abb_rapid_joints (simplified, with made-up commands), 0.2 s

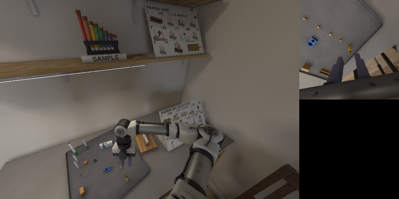R joints 46 89 -93 130 101 -89 -94, 536 124 129, -23 1 -97, -4 -100 0, 28. Torso joints 684. Base. Head 0 31. Camera 260 0 698, 85 0 -52, 0 -100 0
MoveAbsJ [45.6,89.1,-92.6,130.1,100.8,-89.3,-93.6], v10, fine, tool0;
g_MoveTo 27.9;
Set_torso [683.7];
Set_base [0.0,0.0,0.0];
Set_head [-0.1,31.4];

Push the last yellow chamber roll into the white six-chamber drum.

MoveAbsJ [42.6,87.7,-95.1,131.7,99.0,-91.2,-102.9], v150, fine, tool0;
Set_head [0.0,31.3];
